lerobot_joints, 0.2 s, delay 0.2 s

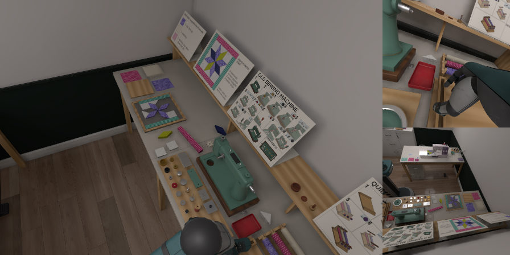R joints 88 42 124 -26 29, 104 -509 111, 29 -11 -95, -36 -93 0, 28, tips 15 17 124, 15 77 125, 7 43 74. Torso joints 687. Base. Camera -67 -115 1247, 57 -34 -75, -44 -89 7
{"j1.pos": 88.3, "j2.pos": 41.6, "j3.pos": 124.4, "j4.pos": -26.5, "j5.pos": 28.8, "grip.pos": 29, "thumb_x.pos": 15.2, "thumb_y.pos": 17.4, "thumb_z.pos": 124.3, "index_x.pos": 15.5, "index_y.pos": 76.5, "index_z.pos": 125.2, "middle_x.pos": 6.5, "middle_y.pos": 43.4, "middle_z.pos": 74.2, "t1.pos": 686.8, "forward.pos": 0.0, "left.pos": 0.0, "turn_left.pos": 0.0}

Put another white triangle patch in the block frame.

{"j1.pos": 88.1, "j2.pos": 44.4, "j3.pos": 119.1, "j4.pos": -24.0, "j5.pos": 29.0, "grip.pos": 29, "thumb_x.pos": 15.4, "thumb_y.pos": 17.3, "thumb_z.pos": 124.0, "index_x.pos": 15.4, "index_y.pos": 76.1, "index_z.pos": 125.2, "middle_x.pos": 6.5, "middle_y.pos": 43.4, "middle_z.pos": 73.8, "t1.pos": 686.7, "forward.pos": 0.3, "left.pos": 0.0, "turn_left.pos": 0.0}
